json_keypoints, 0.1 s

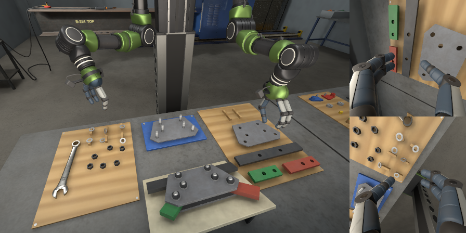R 355 -451 146, 0 0 -100, -82 -57 0, 55, tips 0 -37 146, 12 35 146, -12 35 146. L 628 172 143, 43 -3 -90, -90 1 -43, 55, tips 0 37 146, 12 -35 146, -12 -35 146. Base. Camera 965 -330 537, -73 25 -63, 29 96 4
{"right": {"points": [354.7, -450.7, 265.8, 385.3, -429.5, 145.7, 323.9, -472.6, 145.9], "thumb": [0.0, -36.7, 145.7], "index": [11.5, 35.5, 146.4], "middle": [-11.5, 35.4, 146.5]}, "left": {"points": [577.1, 174.7, 251.1, 594.5, 172.2, 126.7, 662.1, 171.1, 158.6], "thumb": [0.0, 36.5, 145.6], "index": [11.5, -35.5, 146.3], "middle": [-11.5, -35.1, 146.3]}, "base": [0.0, 0.0, 0.000]}

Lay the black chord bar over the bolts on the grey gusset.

{"right": {"points": [353.8, -450.4, 266.2, 384.6, -429.1, 146.1, 322.9, -472.5, 146.3], "thumb": [0.0, -36.2, 145.6], "index": [11.5, 35.0, 147.0]}, "left": {"points": [576.1, 174.6, 251.5, 593.6, 172.0, 127.1, 661.0, 171.1, 158.8], "index": [11.5, -35.7, 146.2], "middle": [-11.5, -35.3, 146.4]}, "base": [5.0, 0.0, 0.000]}
